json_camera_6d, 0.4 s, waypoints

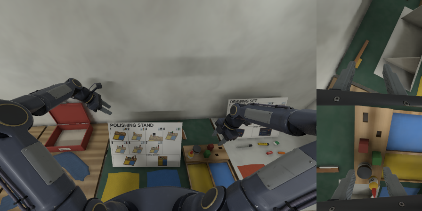R 330 187 675, -14 72 68, 23 69 -69, 50. L -296 25 727, 49 49 72, 38 63 -68, 49. Base. Camera 812, 0 -71 -71
{"right": {"position": [0.330, 0.187, 0.675], "rotation": [0.963, -0.057, 0.263, 0.228, 0.690, -0.686], "gripper": 0.050}, "left": {"position": [-0.296, 0.025, 0.727], "rotation": [0.784, -0.607, -0.126, 0.375, 0.626, -0.684], "gripper": 0.049}, "base": [0.000, 0.000, 0.000]}

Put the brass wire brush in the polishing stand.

{"right": {"position": [0.330, 0.187, 0.675], "rotation": [0.963, -0.058, 0.263, 0.229, 0.690, -0.687], "gripper": 0.050}, "left": {"position": [-0.259, 0.106, 0.863], "rotation": [0.616, -0.619, -0.487, 0.146, 0.698, -0.701], "gripper": 0.048}, "base": [0.000, 0.000, 0.000]}
